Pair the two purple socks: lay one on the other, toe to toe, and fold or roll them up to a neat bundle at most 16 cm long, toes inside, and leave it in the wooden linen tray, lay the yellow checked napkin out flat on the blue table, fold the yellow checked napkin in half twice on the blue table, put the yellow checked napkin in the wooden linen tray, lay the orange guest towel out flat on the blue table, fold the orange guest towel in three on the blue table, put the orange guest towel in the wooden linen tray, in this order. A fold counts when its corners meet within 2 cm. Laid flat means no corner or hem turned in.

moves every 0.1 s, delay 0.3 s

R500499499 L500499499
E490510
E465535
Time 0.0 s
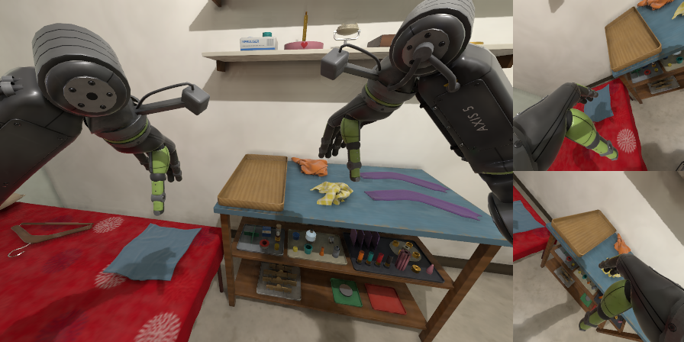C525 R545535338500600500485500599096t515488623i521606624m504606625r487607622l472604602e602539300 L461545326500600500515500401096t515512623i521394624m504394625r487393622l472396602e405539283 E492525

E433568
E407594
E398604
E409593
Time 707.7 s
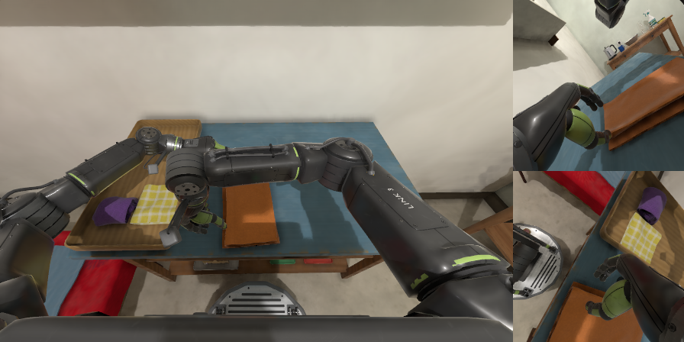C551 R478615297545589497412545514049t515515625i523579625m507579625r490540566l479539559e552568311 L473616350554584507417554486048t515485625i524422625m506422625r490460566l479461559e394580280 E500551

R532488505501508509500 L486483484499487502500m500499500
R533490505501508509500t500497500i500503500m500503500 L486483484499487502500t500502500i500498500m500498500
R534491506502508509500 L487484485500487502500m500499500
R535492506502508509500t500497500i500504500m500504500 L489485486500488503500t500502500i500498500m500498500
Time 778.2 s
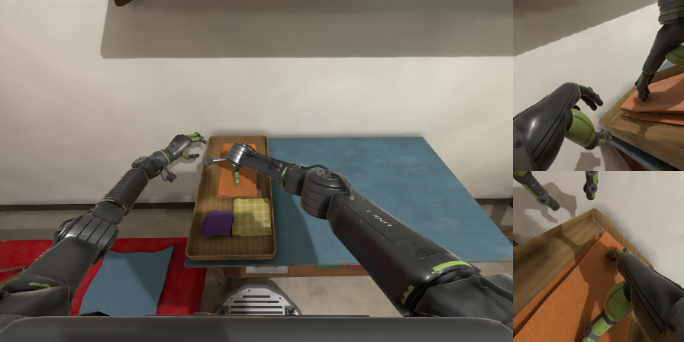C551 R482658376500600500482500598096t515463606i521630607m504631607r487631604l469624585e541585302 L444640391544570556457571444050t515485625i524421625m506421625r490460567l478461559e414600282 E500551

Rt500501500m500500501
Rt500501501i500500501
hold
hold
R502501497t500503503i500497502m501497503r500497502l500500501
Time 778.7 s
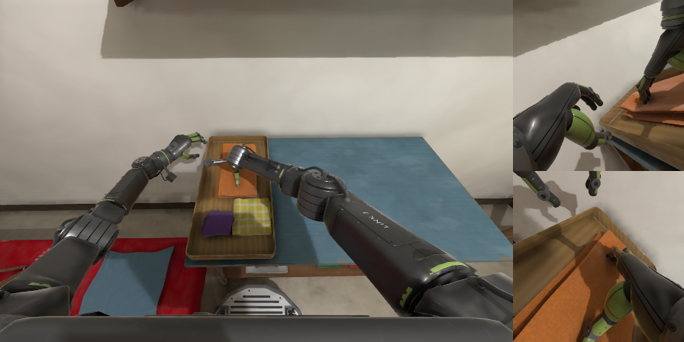C551 R481658377500600501482499598096t515463606i521630607m504631608r487631604l469624585e539585301 L444640391544570556457571444050t515485625i524421625m506421625r490460567l478461559e414600282 E500551

R502500496t500504503i500496502m500498501r500493506l502496504
R503500496t500509506i500493504m500496501
R503500496t501514509i500491505m500495502
R502499495
hold
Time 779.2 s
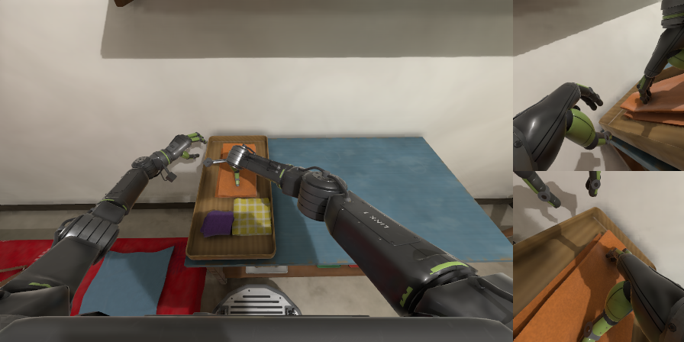C551 R482658376500600501482499598096t515465607i521628608m504629608r488627608l471620588e540586302 L444640391544570556457571444050t515485625i524421625m506421625r490460567l478461559e414600282 E500551

R503501497t501509506i500495503m500498501l500500501
Rt501509506m500497502r500498502l500499502
Rt500509505i500495503r500497502
Rt500509505m500497502r500497502l501498502
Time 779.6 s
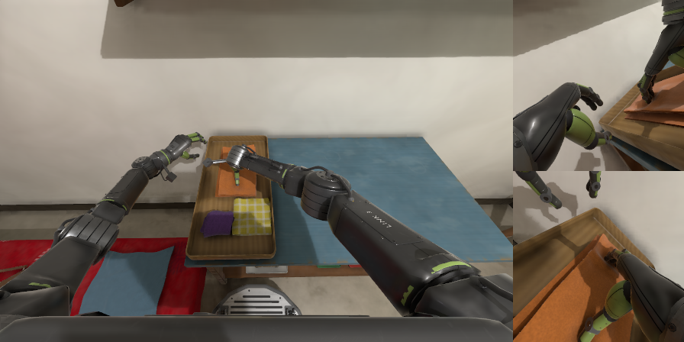C551 R482657375500600500482499598096t515472612i521623611m504626610r487625610l471620589e542586302 L444640391544570556457571444050t515485625i524421625m506421625r490460567l478461559e414600282 E500551

Ri500496503r500497502
Rt501508505i500496503
Rt501508504i500495503m500498502r500497502l500499501
Rt501507504m500497503r500496502l500498502
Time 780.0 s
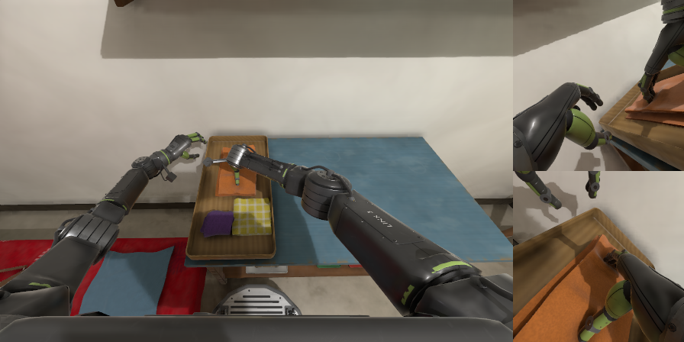C551 R482657375500600500482500598096t514476615i521620613m504624612r488623611l472617592e542586302 L444640391544570556457571444050t515485625i524421625m506421625r490460567l478461559e414600282 E500551

Rt501506503i500497502m500498502
R502505499t501502501i500500501m500500501r500499500l500501499
R502506500t501496497i500506496m500504497r500506496l499505495
R502506501t500492493i501509494m500506496r500508493
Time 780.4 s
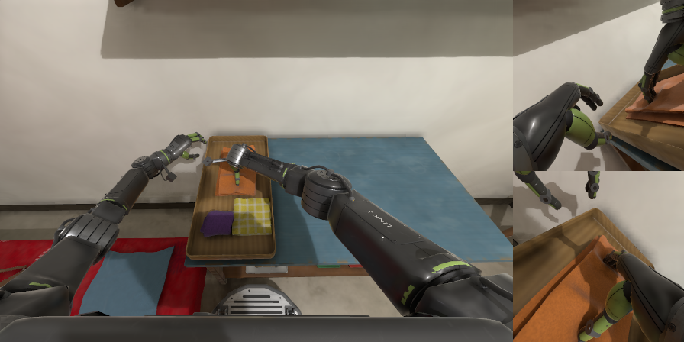C551 R482656376500600500482500598096t515475616i521619615m504622614r488620613l472615594e542585302 L444640392544570556457571444050t515485625i524421625m506421625r490460567l478461559e414600282 E500551

R502507501t500492493i501509493m500507495r500509493l498506493
Rt500493493i500508494m500506496r500508493
R502503499t500495494i500506495m500504497r500506495l499504496
Rr500504496
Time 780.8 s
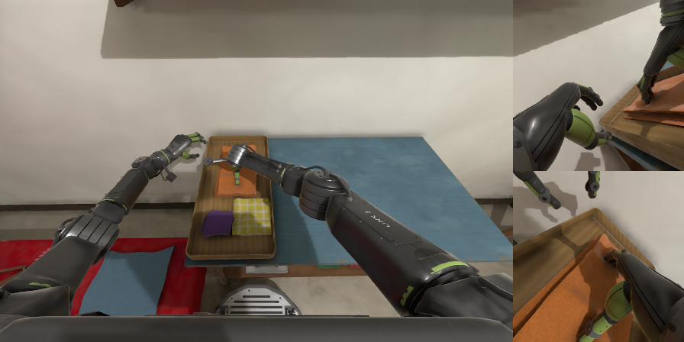C551 R482658377500600500482500598096t515466609i521627609m504629609r488628607l471620590e540585302 L444640391544570556457571444050t515485625i524421625m506421625r490460567l478461559e414600282 E500551

Rr500499500l499504495
Rt501498498m501500500r500498502
Ri500499500
Rt501498499i500498501m501500501
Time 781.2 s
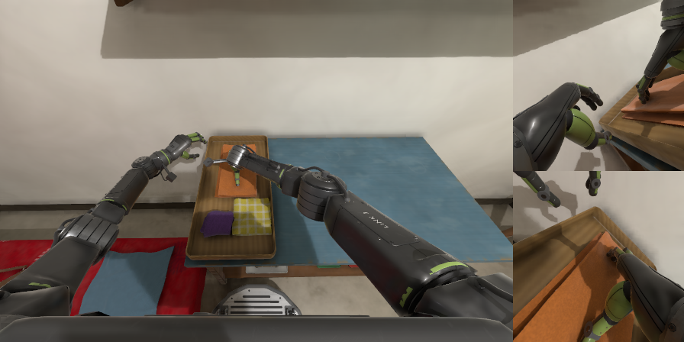C551 R482658377500600501482499598096t514463605i521633605m504632607r487633602l470623585e539586301 L444640391544570556457571444050t515485625i524421625m506421625r490460567l478461559e414600282 E500551

Rt501499499m500499501r500499501
Ri500498502
R501497498i500498502m500499501
R501493497t501499500i500498502
R502489497i500498502
R502487498t500500501m500499501
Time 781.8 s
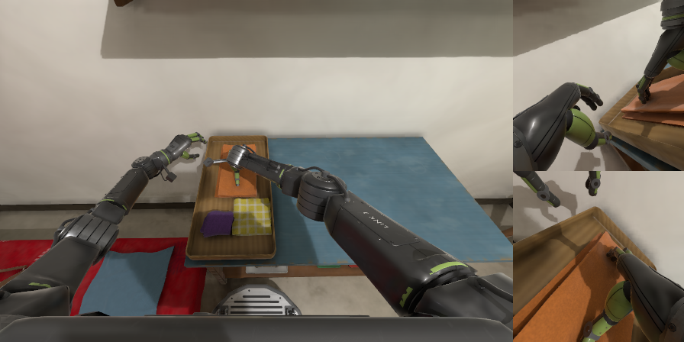C551 R482658377500600501482499598096t515463605i521631606m504631607r488631604l469625583e539585301 L444640391544570556457571444050t515485625i524421625m506421625r490460567l478461559e414600282 E500551

R502485499t499501501e505492505
R501484499501500500500t499504503i500499501m500498501r500496503l501498503
R504482499502499500500t499504503i500498501
R507480499503498501500t500504504i500495504m500495504r500495504l501497504
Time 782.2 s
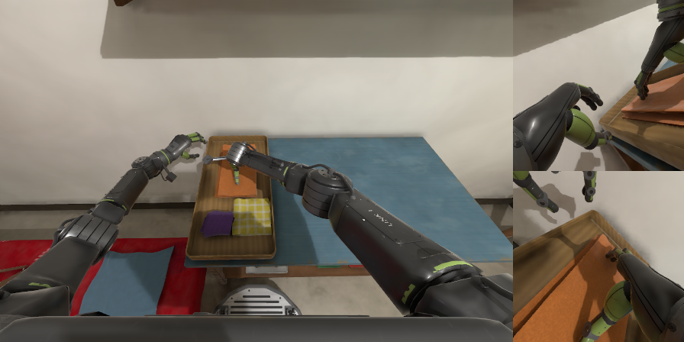C552 R482653376500600500482500598096t516463606i521629607m504630608r488631604l469625583e543584303 L444640391544570556457571444050t515485625i524421625m506421625r490460567l478461559e414600282 E500551

R512477500504497501500t500503504i500495504m500496504r500495504l501496504
R515477500504496501500t500507506i500496504m500496504r500496504l501495505
R517480501504497501500t500503503i500496504m500496504r500496504l501496504
R518484502505497501500t500506504i500490508m500489508r500495504l501493507
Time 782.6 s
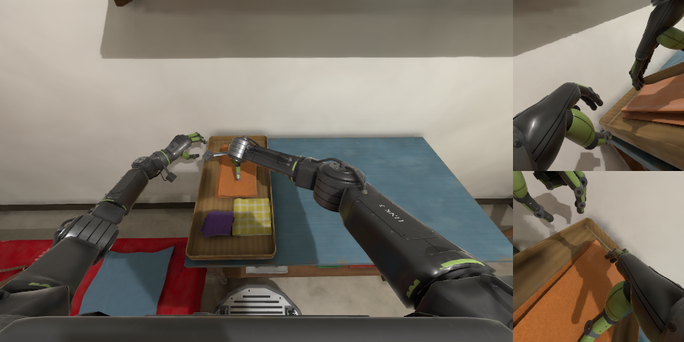C552 R485644377499600506479494598096t515468611i521624611m504626612r488625610l471620589e552582306 L444640391544570556457571444050t515485625i524421625m506421625r490460567l478461559e414600282 E500551

R520488502507495502500t500508505i500494504m500495504r500494504l501497503e529497501
R522490503509493504500t500509505i500491505m500490507r500488507l500492507
R526492504509493505500t500507504i500493504m500495503r500495503l500495504
R529493505509493505500t500505503i500489507m500488506r500490506l500491507
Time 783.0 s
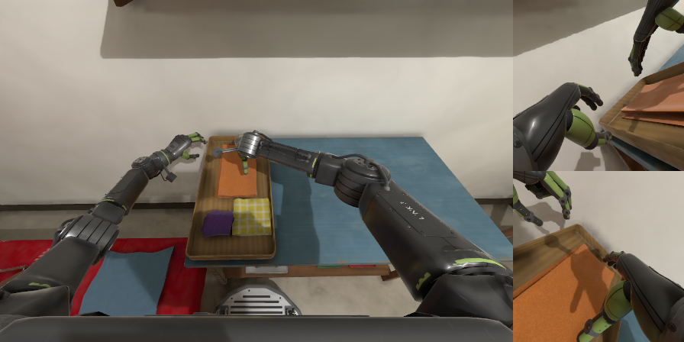C552 R493638378496599515473484595096t515476617i521616618m504618619r488618615l472614595e564580307 L444640391544570556457571444050t515485625i524421625m506421625r490460567l478461559e414600282 E500551

R531493507510493504500t500506503m500494503r500496503
R532494507510493504500t500507504i500491504m500489503r500490503l500494504
R532496507510494505500t500511504i500497502m500496501r500495501e530502489
R531496507510494505500t500511503i500491501m500490501r500489500l500493504
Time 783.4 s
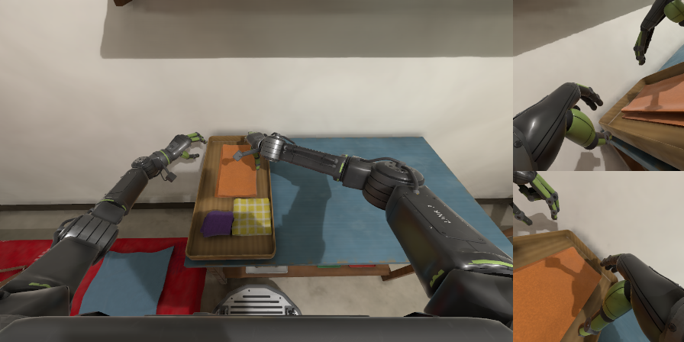C552 R504635382487595528465469588096t515484621i521605624m504607625r488608621l472604602e579582303 L444640391544570556457571444050t515485625i524421625m506421625r490460567l478461559e414600282 E500551

R529497507510493504500t500507501i500496500m500495500r500495500l500496502
R527496507510493504500t500511500i500489500m500489500r500489500l501492504
R523497505510493505500i500497500m500496500r500494500l500497501
R518498503509494504500i500496500m500495500r500495500l500498501
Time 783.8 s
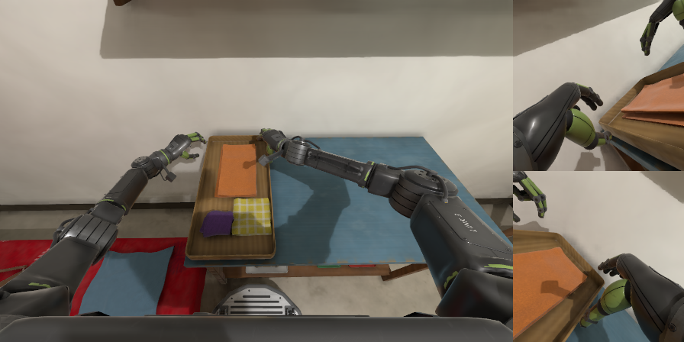C551 R515633386479590539460456580088t515495624i521597626m504598626r488598621l472598606e592583298 L444640391544570556457571444050t515485625i524421625m506421625r490460567l478461559e414600282 E500551

R510500501506497502500i500497500m500496500r500497500l500497501
R503499500502499501500t500496499
Rt500499500i500501500m500499500
R500498499t500506500i500498500m500498500
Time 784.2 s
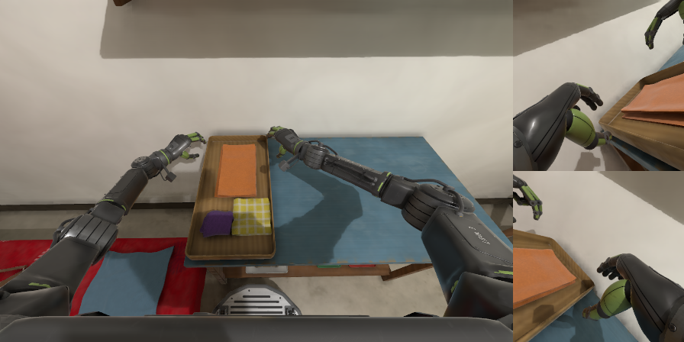C551 R522633388471583547456444570072t515504625i521591626m504591625r488591621l472593608e596587293 L443640391544570556457571444050t515485625i524421625m506421625r490460567l478461559e413600282 E500551

R500499497t500501500i500502500m499500500 L501498497500501501500t500501500m500499500
R499498490499500499500t500505500i500496500m500497500 L501496490498501502500
R498497483497499498500t500498500i500499500m500501500l500498501 L502495481496501504500i500499500m500499500
R497496477497499498500m500501500 L502493473495502505500t500501500m500499500
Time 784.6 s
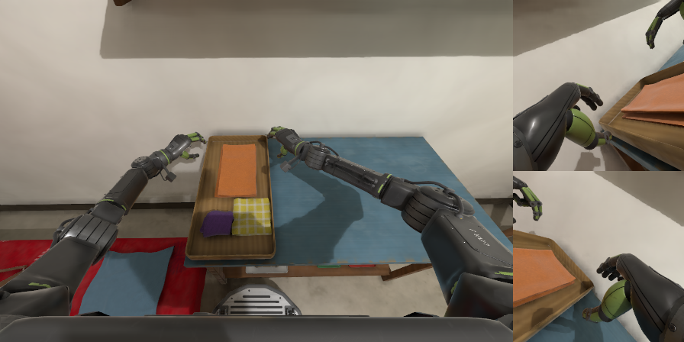C552 R522633387470583547456444570069t515506625i521590626m504589625r488590621l472592608e597588293 L444639391544570556457571445050t515485625i524421625m506421625r490460567l478461559e413600281 E500551

R497496473497499498500m500501500l500499500 L503492469495502504500t500502500i500498500m500499500
R497496470496499498500l500501500 L503492467495502504500i500499500
R497495468496499498500 L504492465495503504500i500499500m500499500
R496495467496499498500l500501500e512493494 L504491463495503504500m500499500
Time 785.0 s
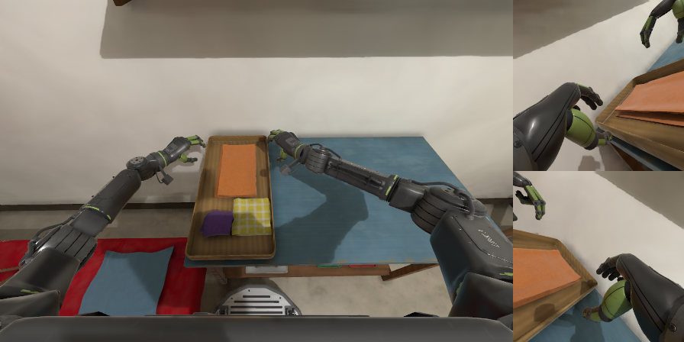C551 R521632379472586543454448572070t515504625i521589626m504589625r488590621l472590609e602586291 L444637381541577550451564441052t515487625i524420625m506420625r490460567l478461559e402599272 E500551

R496496465496499498500 L504491461495502504500t500501500i500499500m500498500
R497495465497499497500 L504491461495502504500e472469484
R497496466497499497500 L504492461495503505500t500502500i500498500
R496495468496499498500 L504491463495503505500
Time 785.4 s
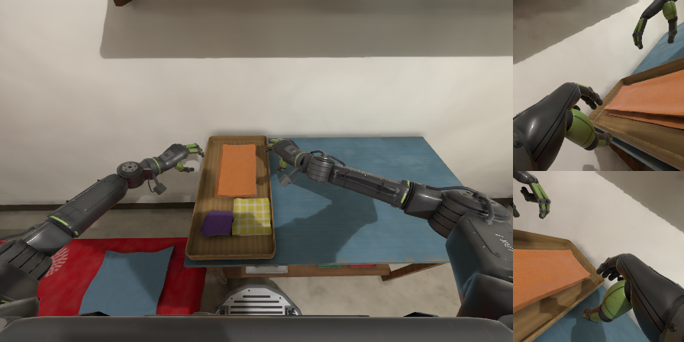C551 R520630363475589538451455575070t515504625i521589626m504589625r488590621l472591609e607584287 L446634363536583542445555438055t515488625i524418625m506418625r490460567l478461559e389590263 E500551

R497496469496499498500e507494497 L504491465495502504500m500499500
R497496472496499498500 L504492469495502504500
R497496475496499498500 L504493472495503504500t500501500i500499500m500498500
R497497479497499498500 L503494476495503504500m500499500
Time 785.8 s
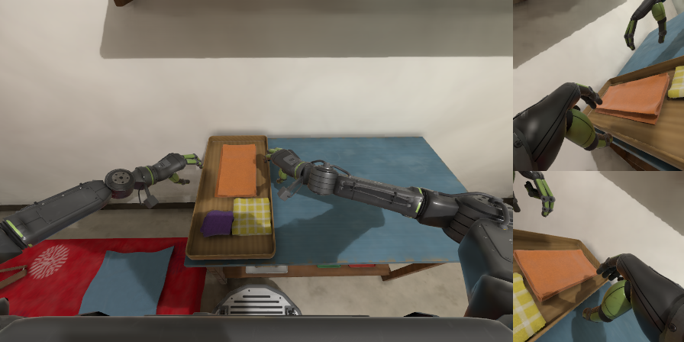C551 R518629351478592533449460576070t515504625i521589626m504589625r488590621l472591609e611582285 L447632349532588535440548436057t515489625i524417625m506417625r490460567l478461559e379575258 E500551

R498497484497499498500 L502495481495502504500
R500498490 L502497490
L501498496498500501500
hold
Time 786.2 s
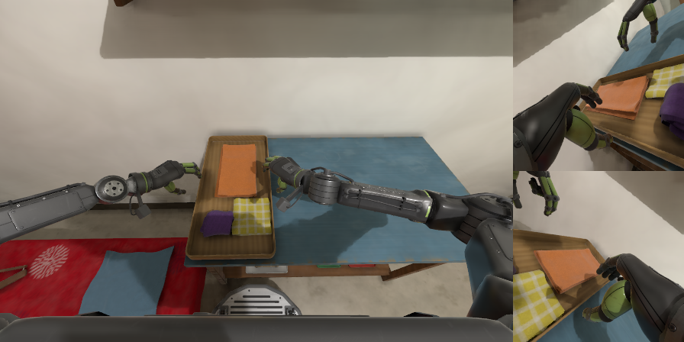C551 R517627341480594528447466577070t515504625i521589626m504589625r488590621l472591609e612581284 L448629338527592528435539435059t515490625i524416625m506416625r490460567l478461559e376563257 E500551

R500499500 L501499499
hold
hold
L502499500500501500500m500501500
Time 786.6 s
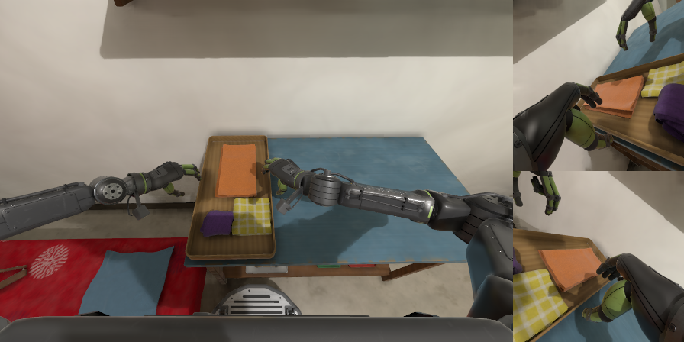C551 R517627341480594528446466577070t515504625i521589626m504589625r488590621l472591609e612581284 L448630338527593526435538434059t515490625i524416625m506416625r490460567l478461559e375562258 E500551

L505501502500506501500
L509503504500512501500t500499500i500501500
L513504506500514500500t500495500i500503500m500502500r500500499
L515504507500514500500t501500500i500501500m500501500
L517504508500514501500t500495500i500503500m500503500
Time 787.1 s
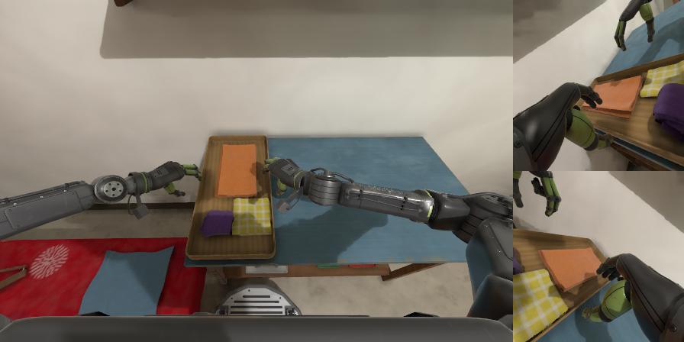C551 R517627341480594528446466577070t515504625i521589626m504589625r488590621l472591609e612581285 L450631339529593524429537440059t515490625i524416625m506417625r490460567l478461559e377566259 E500551

L518505508500514501500t500501500i500501500m501500500e515513522
L519506509500514501500t500495500i500502500m500502500
L519507509500514501500t500499500m500501500
L518508508500514501500t500495500i500503500m500503500r500500499l500500499
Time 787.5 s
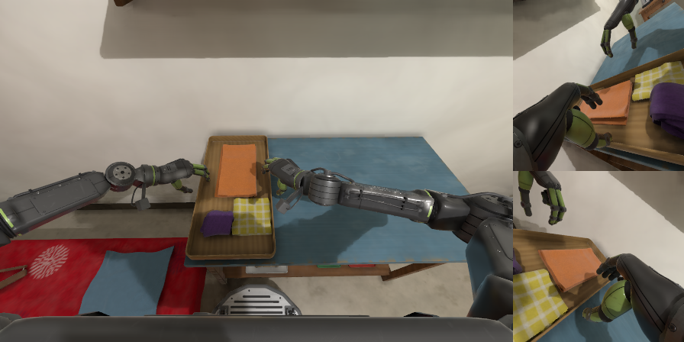C551 R517628341480594528446466577070t515504625i521589626m504589625r488590621l472591609e612581284 L457633342533593517418537457053t515487625i524419625m506419625r490460566l478461559e382573266 E500551

L517507508501514501500t500500499i500501500m500501500r500500501l501500500
L515507507500514500500t500501500m500501500r500500501
L513508506500514500500t500501500i500501500m500501500l500500501
L511508504500514501500i500501500
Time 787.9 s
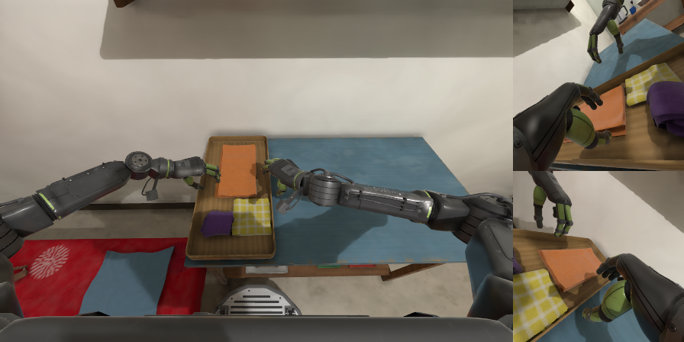C551 R517628341480594528446466577070t515504625i521589626m504589625r488590621l472591609e612581284 L463637346534593510411536473048t515484625i524421625m506421625r490460565l478461559e390580276 E500551

L508509503500513501500t500499500
L505509501500508501500
L503510500t500499500m500501500e508503507
L502512499
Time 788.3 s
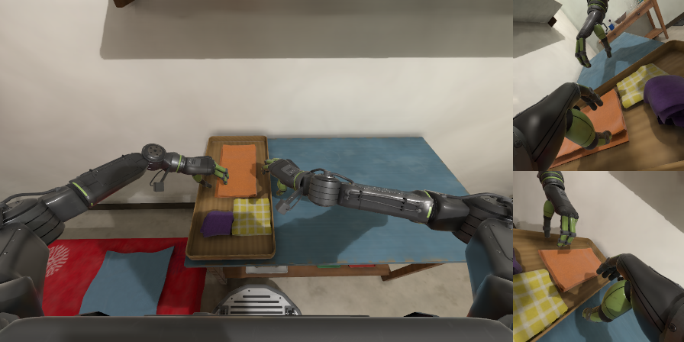C551 R517628341480594528446466577070t515504625i521589626m504589625r488590621l472591609e612581284 L469641348535594502407535494048t515485624i524422625m506422625r490460566l478461560e400584284 E500551

L501513499t500499500i500501500
L501513499500500500500
L502512500t500499500m500501500
L502509500t499500500
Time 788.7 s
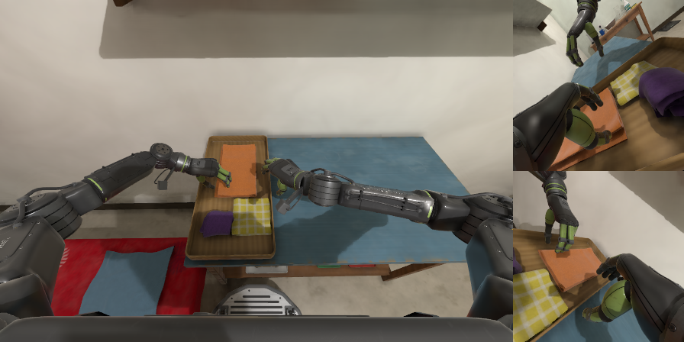C551 R517627341480594528446466577070t515504625i521589626m504589625r488590621l472591609e612581284 L470646348535594501406535497047t515484624i524422625m506422625r490460566l478461560e402585286 E500551

L502506500t500499500
L503502499t500495500i500503500m500502500r500500499l500500499
L503500499t500498500l501500500
L504499499t500494499m500503499
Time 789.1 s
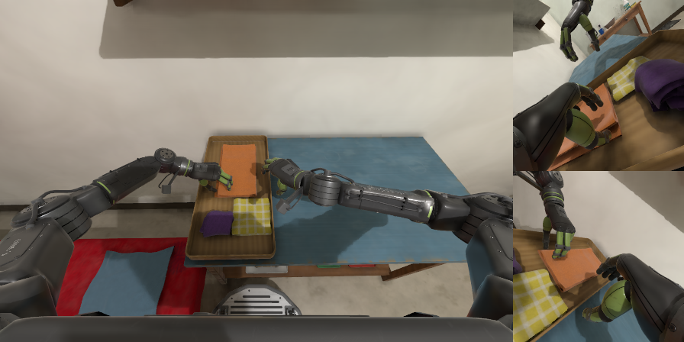C551 R517628341480594528446466577070t515504625i521589626m504589625r488590621l472591609e612581284 L471651349535594501406535497045t515483624i524423625m506423625r490460566l478461560e405588286 E500551

L504499499t500501500m500501500
L503499499t500496500i500502500m500502500
L502499499i500505500m500504500
Li500502500m500502500
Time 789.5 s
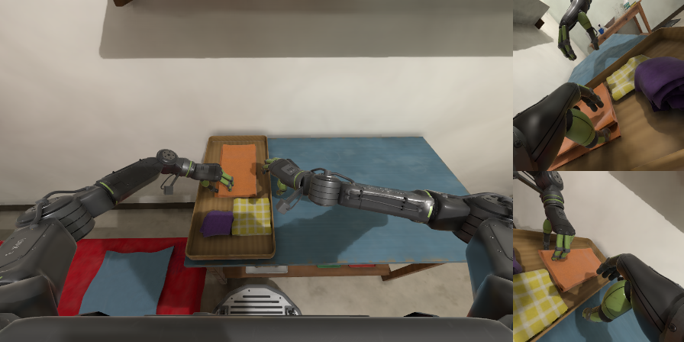C551 R517627341480594528446466577070t515504625i521589626m504589625r488590621l472591609e612581284 L472651349535594501406535497038t515479624i524425625m506426625r490460566l479461559e406588287 E500551

L500499499500500501500t501491498i500505499m500505499r500499498l500500498
L498500499t500496500i500505500m500504500r500500501l499500500
L497500499500500501500t500497500r500500501l500500501
L497500499500500501500t499499501i500503501m500503501l500500501
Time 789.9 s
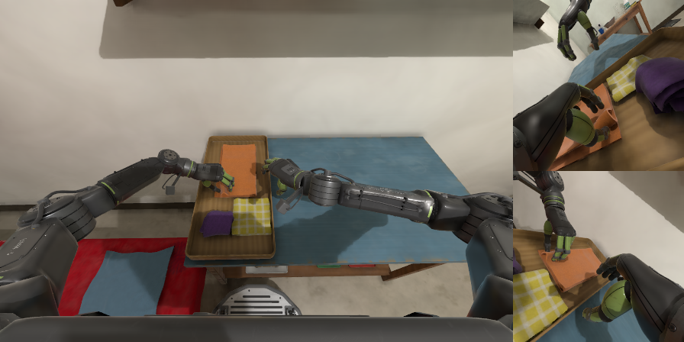C551 R517628341480594528446466577070t515504625i521589626m504589625r488590621l472591609e612581284 L473651349535594501406535497033t515476624i524429625m506429625r490460566l479461559e406588287 E500551

L497499499500500502500t500498500i500505500m500504500
L497499499t500497500i500506500m500504500
L499499499500500501500t500496500i500506500m500505500
L500500499m500504500
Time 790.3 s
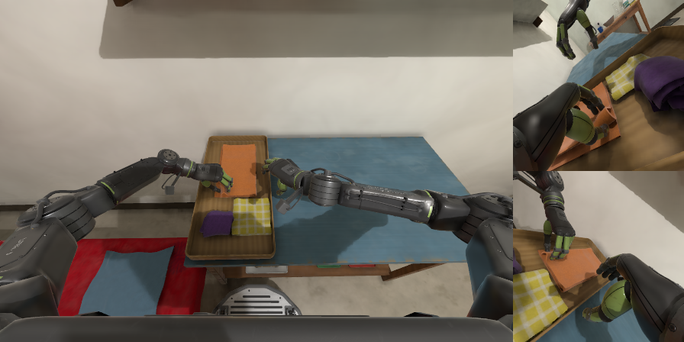C551 R517627341480594528446466577070t515504625i521589626m504589625r488590621l472591609e612581284 L471652349533594501406533497023t515472624i524434626m506433625r490460566l479461560e405588287 E500551

Lt500497500m500504500
Lt500494499i499505499m500503499r500500499
Lt501487496i499509497m500506497r500500497l500500497
Lt502481493i498511496m499509496l501500497
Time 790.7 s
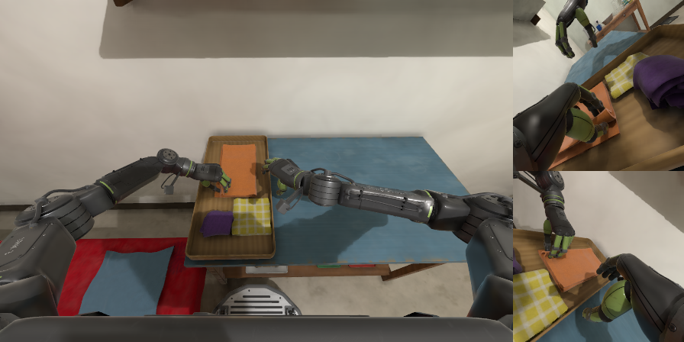C551 R517628341480594528446466577070t515504625i521589626m504589625r488590621l472591609e612581284 L471652349532595501405532497013t515468624i524440626m506439625r490460566l479461560e405588287 E500551

Li499509497r500500497
Lr500500497l501499497
Lt501485494i498509497
Lt501484494r500500497l500500498
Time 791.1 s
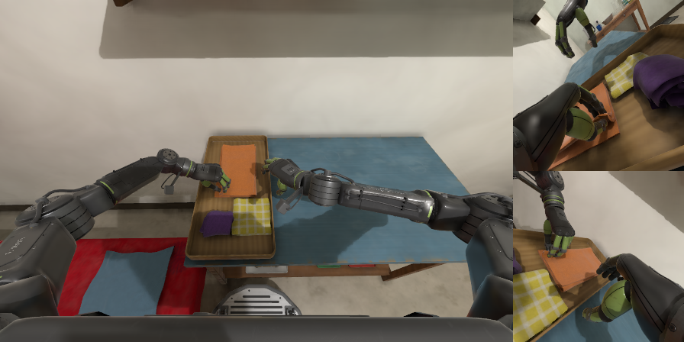C551 R517627341480594528446466577070t515504625i521589626m504589625r488590621l472591609e612581284 L471652349532595501405532497003t516462623i523444625m506444623r490460563l479461557e405588287 E500551

Lm500506498r500500497l500500498
Li499510497l500500498
Lr500499497l500499498
hold
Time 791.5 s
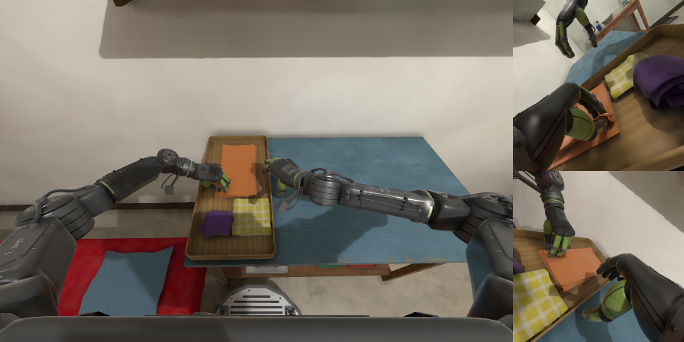C551 R517627341480594528446466577070t515504625i521589626m504589625r488590621l472591609e612581284 L471652349532595501405532497003t516462623i523444625m506444623r490460560l479460554e405588287 E500551

L500497499501500498500t500488496i498506497m500503498r500500501l500500501
L500496499501500496500t499499499i499497499m500496500l500501504
L500497499500500496500t499510501i499488500m501488502r499500505l501502505
L501497500500500496500t499508501i500492500m501492501r500500505l500501506
L503497501500500500500t500518501i500484500m500485501
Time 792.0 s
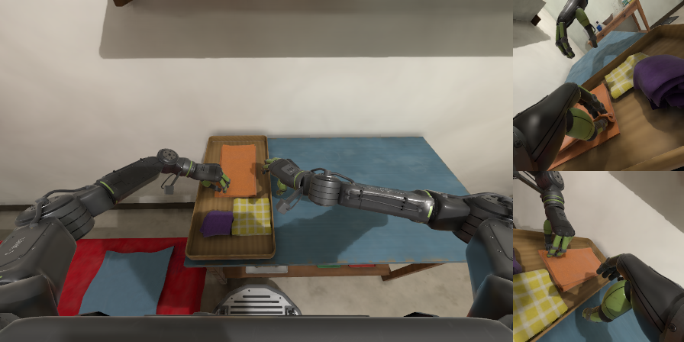C551 R517628341480594528446466577070t515504625i521589626m504589625r488590621l472591609e612581284 L471652349535594502406535497004t516462623i524444625m506443624r491460559l479460554e405588286 E500551

L505498501500500504500t500507500i500494500m500495500r500500502l500500502
L507497501500500506500t500514500i500487500m500487500r500500502
L507498502500500507500t500504500i500496500m500496500e503491509
L506498502500500507500t500513500i500487500m500487500r500500502
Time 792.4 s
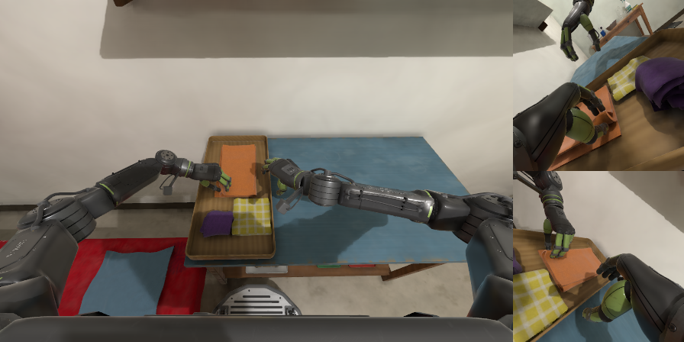C551 R517628341480594528446466577070t515504625i521589626m504589625r488590621l472591609e612581284 L472651349536593501407536497030t515476624i524431625m506430625r490460564l479461559e406588287 E500551

L505498502500500506500
L504499501500500505500
L503501500500500505500
L502503500500500505500
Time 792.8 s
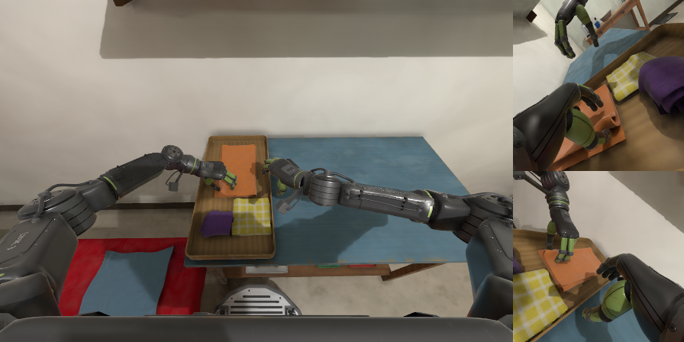C551 R517627341480594528446466577070t515504625i521589626m504589625r488590621l472591609e612581284 L474651350526596501404526497052t515486624i524419625m506419625r490460566l479461559e407585290 E500551

L501504500500500505500
L501504499500500505500
L501502499500500504500
hold
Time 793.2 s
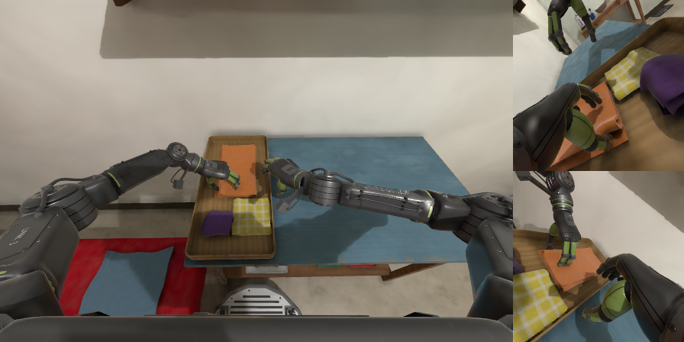C551 R517627341480594528446466577070t515504625i521589626m504589625r488590621l472591609e612581284 L475652351518598500402518497061t515491624i524415625m506415625r490460566l479461559e408583292 E500551

L500499500501500501500
hold
hold
hold
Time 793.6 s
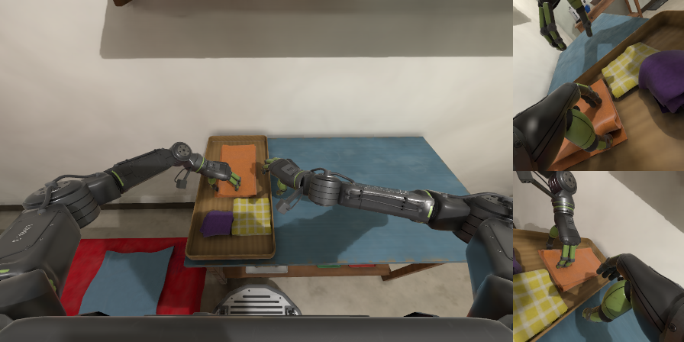C551 R517627341480594528446466577070t515504625i521589626m504589625r488590621l472591609e612581284 L475653351514599501401514497061t515491624i524415625m506415625r490460566l479461559e409583293 E500551

hold
L500500499
L500500498
L500500498
hold
Lt500501501
